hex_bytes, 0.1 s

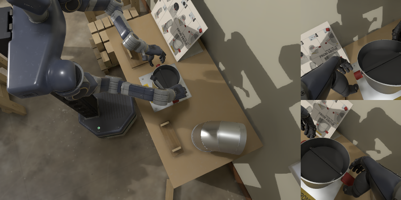R 106 1055 365, -6 100 6, 85 2 53, 52, tips 15 13 124, 21 81 126, 4 80 125, -12 81 122, -27 83 109. L 19 1067 562, 10 97 -22, -92 0 -40, 46, tips 15 -16 124, 21 -77 126, 4 -77 125, -12 -78 122, -28 -80 109. Base. Camera 1967, -2 95 30, 100 2 0

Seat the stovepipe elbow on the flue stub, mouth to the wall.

83485475E7ED8278276A97FE7E880180081480080080F80080080F8007FF81F8007E77D37817EC8288277968008008008008008008008008008007F2800800800800800800800
